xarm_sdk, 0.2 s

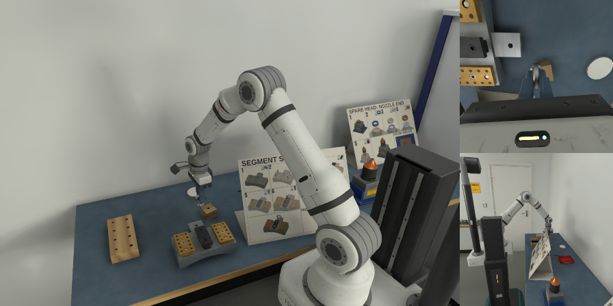R 196 -542 110, 0 -1 -100, 0 -100 1, 9. Base. Camera 543 343 806, -41 -78 -47, -88 47 0
arm.set_servo_cartesian([195.9, -541.9, 109.6, 179.5, -0.1, -0.1])
arm.set_gripper_position(72)
base.move(0.0, 0.0, 0.0)

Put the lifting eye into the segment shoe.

arm.set_servo_cartesian([210.7, -527.4, 115.4, 179.8, -0.2, -4.1])
arm.set_gripper_position(3)
base.move(-0.1, 0.1, 0.0)
